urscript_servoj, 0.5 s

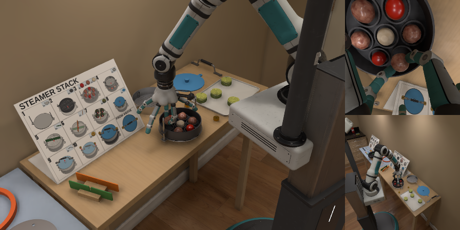R joints -38 31 116 0 33 -37, 427 291 950, 0 -1 -100, 25 97 -1, 158, tips 0 -119 127, 20 -7 148, 69 94 130, -67 93 131, -21 -6 147. Torso joints 774. Base. Camera -522 874 1763, 68 -44 -58, -55 -83 -2
servoj([-0.6685, 0.5466, 2.0273, -0.0013, 0.5723, -0.6471])
rq_move(0)
set_thumb([0.000, -0.119, 0.127])
set_index([0.020, -0.007, 0.148])
set_middle([0.069, 0.094, 0.130])
set_ring([-0.067, 0.093, 0.131])
set_little([-0.021, -0.006, 0.147])
set_torso([0.774])
set_base([0.000, 0.000, 0.0000])

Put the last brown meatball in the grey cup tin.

servoj([-0.6733, 0.5767, 2.0203, 0.0042, 0.5444, -0.6475])
set_index([0.009, -0.006, 0.143])
set_middle([0.069, 0.094, 0.129])
set_ring([-0.069, 0.094, 0.130])
set_little([-0.009, -0.005, 0.142])
set_base([0.000, 0.000, 0.0001])
